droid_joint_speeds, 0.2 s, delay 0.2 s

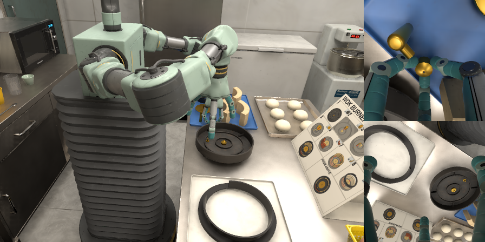R joints 109 54 -91 124 -112 118 121, 389 -243 280, 0 0 -100, 0 100 0, 142, tips 0 -82 147, 71 41 147, -71 41 147. L joints 74 40 -96 113 -137 96 131, 430 171 22, 0 0 -100, 9 100 0, 22, tips 0 18 145, 17 -9 146, -17 -9 146. Torso joints 380. Base. Camera 334 -914 688, -5 85 -53, 100 7 3

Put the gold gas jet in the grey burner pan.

[0.00, 0.00, 0.00, 0.00, 0.00, 0.00, 0.00, 0.00, 0.000, 0.000, 0.000, 0.000, 0.000, 0.000, 0.000, 0.000, 0.000, 0.19, 0.01, 0.06, 0.12, 0.12, 0.18, -0.02, 0.95, 0.000, 0.000, 0.000, 0.000, 0.000, 0.000, 0.000, 0.000, 0.000, 0.000, 0.000, 0.000, 0.00]
